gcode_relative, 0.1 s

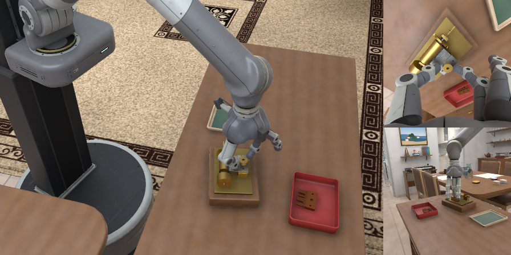R 711 3 92, 2 7 -100, 34 94 7, 29, tips 0 -27 174, 30 101 174, 0 25 177, -30 100 174. Camera 977 -684 898, -38 61 -69, 85 53 0

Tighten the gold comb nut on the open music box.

G91 G1 X0.0 Y0.0 Z0.0 A0.0 B0.0 C0.0 S24.6
M100 (thumb) 0.0 1.1 0.0
M100 (index) 0.0 8.0 -6.2
M100 (middle) 0.0 -2.2 0.5
M100 (ring) 0.0 8.4 -6.2
